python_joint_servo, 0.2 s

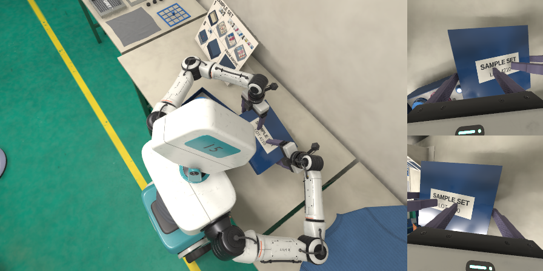R joints 67 35 -65 98 -89 73 -127, 478 -22 105, 2 58 -82, 6 -82 -57, 106. L joints 88 40 -74 103 90 -99 66, 465 159 158, 5 -7 -100, 5 -100 7, 105. Torso joints 323. Base. Camera -50 -234 1214, 23 37 -90, 86 -51 1
right.servo_j([1.177, 0.614, -1.138, 1.710, -1.548, 1.275, -2.218])
right.gripper.move(0.106)
left.servo_j([1.527, 0.697, -1.295, 1.794, 1.575, -1.735, 1.143])
left.gripper.move(0.105)
torso.move(0.323)
base.move(0.000, 0.000, 0.000)

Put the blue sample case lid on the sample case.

right.servo_j([1.183, 0.600, -1.127, 1.730, -1.538, 1.251, -2.201])
right.gripper.move(0.100)
left.servo_j([1.502, 0.728, -1.267, 1.822, 1.595, -1.673, 1.135])
left.gripper.move(0.100)
